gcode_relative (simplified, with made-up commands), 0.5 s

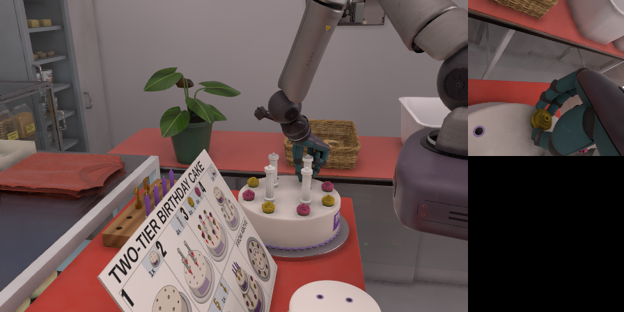R 403 -261 109, 0 0 -100, -33 -94 0, 22, tips 14 27 124, 24 64 125, 6 65 125, -10 43 56, -22 42 50. Base. Camera 107 727 539, 43 -83 -35, -89 -45 -2

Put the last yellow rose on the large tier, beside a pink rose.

G91 G1 X2.5 Y2.0 Z28.1 A0.0 B0.0 C0.0 S41.9
M100 (thumb) 0.3 -16.8 2.1
M100 (index) -0.2 15.1 1.4
M100 (middle) 0.5 13.0 1.9
M100 (ring) 0.2 -2.0 4.1
M100 (little) -0.7 -0.6 2.3
